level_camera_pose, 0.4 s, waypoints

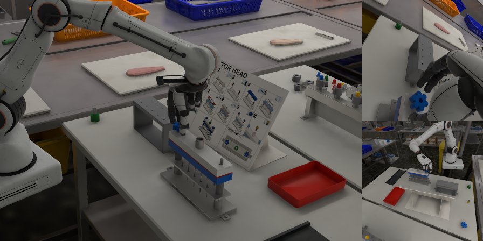R 24 766 1451, 1 100 0, -24 0 97, 58, tips 21 27 176, 34 106 178, 9 106 178, -14 57 94, -30 56 84. Base. Camera 1811, 2 46 89, 100 -4 0
R506691613501600500476500597058t500500500i500500500m500500500r500500500l500500500 B500500500

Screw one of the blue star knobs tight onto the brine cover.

R506692613500600500469500595058r500500499
